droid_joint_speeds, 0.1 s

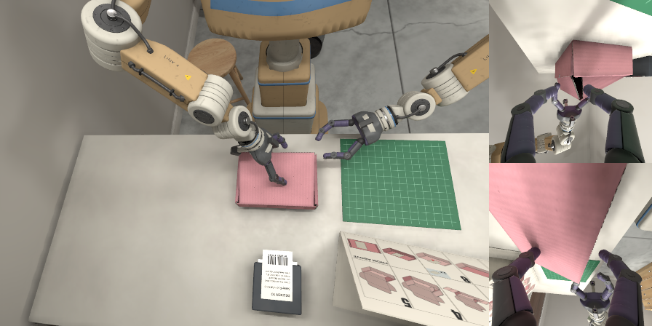R joints 94 7 -120 84 -33 9 -9, 417 10 898, 5 46 -89, -100 -1 -5, 95, tips 0 -57 146, 0 54 147. L joints 65 53 -124 104 20 12 -35, 363 123 892, 32 -88 -36, 94 34 0, 40, tips 0 29 146, 0 -28 146. Torso joints 546. Base. Camera 659 20 1573, -33 -16 -93, -8 99 -15

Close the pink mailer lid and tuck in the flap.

[-0.07, -0.05, 0.00, -0.23, -0.03, 0.28, -0.02, 0.26, 0.000, 0.000, 0.000, 0.000, 0.000, 0.000, 0.00, 0.00, 0.00, 0.00, 0.00, 0.00, 0.00, 0.68, 0.000, 0.000, 0.000, 0.000, 0.000, 0.000, 0.000, 0.000, 0.000, 0.00]
